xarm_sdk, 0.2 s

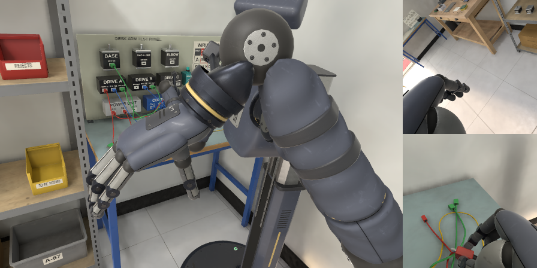R 173 -568 139, -19 -63 -76, -96 29 0, 2, tips 16 34 124, 16 58 125, 7 45 63, -10 43 56, -22 42 51. L 389 470 432, 0 0 -100, -100 0 0, 96, tips 15 12 123, 21 -106 124, 4 -106 125, -13 -107 122, -28 -104 102. Base. Camera 389 745 666, -19 -87 -46, -98 17 9
right.set_servo_cartesian([173.4, -567.6, 138.5, 179.9, -40.9, -106.7])
right.set_gripper_position(21)
right.move_thumb(16.1, 34.2, 124.0)
right.move_index(15.8, 58.1, 125.4)
right.move_middle(6.6, 45.1, 63.1)
right.move_ring(-10.0, 42.8, 56.0)
right.move_little(-21.9, 41.8, 50.9)
left.set_servo_cartesian([389.2, 469.6, 431.7, -179.9, -0.1, -90.0])
left.set_gripper_position(850)
left.move_thumb(15.0, 12.0, 123.1)
left.move_index(21.1, -105.6, 124.2)
left.move_middle(4.0, -106.2, 125.3)
left.move_ring(-12.6, -106.9, 121.5)
left.move_little(-28.1, -104.4, 102.2)
base.move(0.0, 0.0, 0.0)

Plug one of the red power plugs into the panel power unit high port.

right.set_servo_cartesian([223.2, -545.9, 136.4, 180.0, -40.4, -104.7])
right.set_gripper_position(5)
right.move_thumb(17.2, 45.7, 121.0)
right.move_index(17.5, 46.1, 121.3)
right.move_middle(6.6, 45.1, 63.0)
right.move_ring(-10.2, 43.0, 56.4)
right.move_little(-21.6, 41.8, 50.9)
left.set_servo_cartesian([389.4, 470.0, 431.6, -179.9, -0.2, -90.0])
